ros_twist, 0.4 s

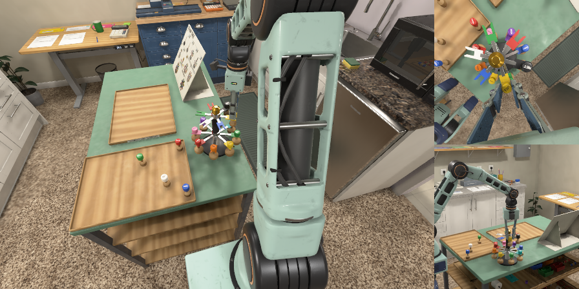R 530 -94 219, 0 0 -100, 88 -47 0, 25. Base. Head -15 50. Camera -5 115 703, 62 -17 -77, -26 -97 0

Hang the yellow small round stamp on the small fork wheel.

twist: {linear: {x: 0.002, y: 0.007, z: -0.006}, angular: {x: 0.00, y: 0.00, z: 0.00}}
gripper: {position: 0.021}
cmd_vel: {linear: {x: 0.000, y: 0.000}, angular: {z: 0.000}}
head: {pan: 0.00, tilt: 0.00}
